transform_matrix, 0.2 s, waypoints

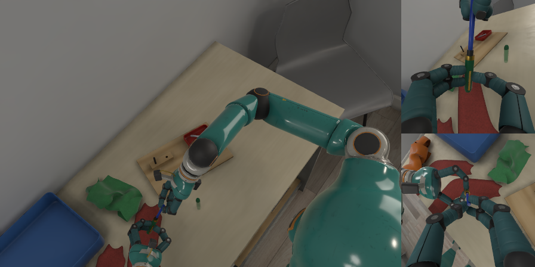R 508 111 970, 30 44 -84, 58 -79 -21, 0, tips 0 -7 145, 12 8 147, -12 3 145. L 539 153 891, 41 -85 -34, -88 -27 -40, 7, tips 0 13 129, 12 -11 130, -12 -11 130. Base. Camera 182 417 2010, 29 -46 -84, -88 -48 -4
right matrix: 0.759 0.580 0.297 0.508 0.427 -0.787 0.445 0.111 0.491 -0.211 -0.845 0.970; gripper: 0.000; thumb: 0.000 -0.007 0.145; index: 0.012 0.008 0.147; middle: -0.012 0.003 0.145
left matrix: -0.249 -0.877 0.410 0.539 -0.459 -0.266 -0.847 0.153 0.853 -0.399 -0.337 0.891; gripper: 0.007; thumb: 0.000 0.013 0.129; index: 0.012 -0.011 0.130; middle: -0.012 -0.011 0.130
base: 0.000 0.000 0.000

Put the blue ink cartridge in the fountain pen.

right matrix: 0.759 0.580 0.297 0.508 0.427 -0.787 0.445 0.111 0.491 -0.211 -0.845 0.969; thumb: 0.000 0.001 0.141; index: 0.012 -0.002 0.142; middle: -0.012 -0.001 0.143
left matrix: -0.249 -0.877 0.410 0.539 -0.460 -0.266 -0.847 0.153 0.853 -0.399 -0.337 0.891; gripper: 0.000; thumb: 0.000 0.001 0.121; index: 0.012 -0.001 0.124; middle: -0.012 0.000 0.123
